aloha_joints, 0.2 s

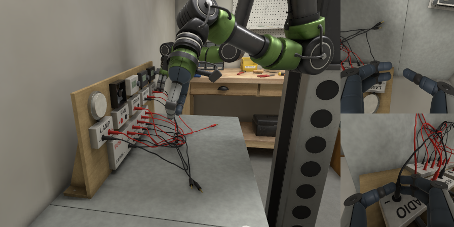R joints 20 4 92 -4 -82 -114, 508 -308 958, 13 52 -84, -18 85 50, 4, tips 0 -10 127, 12 11 130, -12 10 131. L joints 28 -24 137 -29 -83 -117, 315 389 1075, 22 0 -97, 0 100 0, 20, tips 0 19 129, 12 -18 130, -12 -18 130. Torso joints 809. Base. Camera 225 874 1252, 18 -93 -33, -98 -18 -2
[0.485, -0.426, 2.399, -0.515, -1.450, -2.046, 0.16, 0.000, 0.019, 0.129, 0.012, -0.018, 0.130, -0.012, -0.018, 0.130, 0.355, 0.077, 1.609, -0.065, -1.428, -1.996, 0.03, 0.000, -0.010, 0.127, 0.012, 0.011, 0.130, -0.012, 0.010, 0.131, 0.809, 0.000, 0.000, 0.000]

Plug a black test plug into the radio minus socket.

[0.483, -0.424, 2.397, -0.516, -1.452, -2.045, 0.16, 0.000, 0.019, 0.129, 0.012, -0.019, 0.130, -0.012, -0.019, 0.130, 0.347, 0.102, 1.581, -0.067, -1.425, -1.989, 0.00, 0.000, 0.005, 0.117, 0.012, -0.003, 0.123, -0.012, -0.005, 0.122, 0.809, 0.000, 0.000, 0.000]
